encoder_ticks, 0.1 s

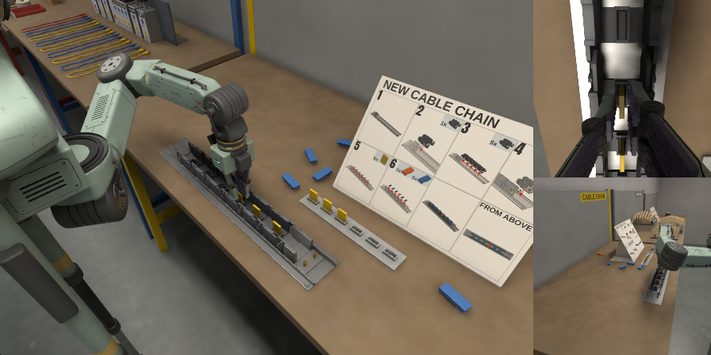R joints -58 100 71 139 -110 -94 7, 517 -73 48, 1 0 -100, 100 0 1, 11. Torso joints 612. Base. Camera 182 -585 643, 47 57 -67, 75 -67 -4
1391,3187,2860,3629,792,978,2124,11,612,0,0,2048

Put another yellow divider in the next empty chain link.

1388,3200,2849,3623,776,980,2129,19,611,0,0,2048
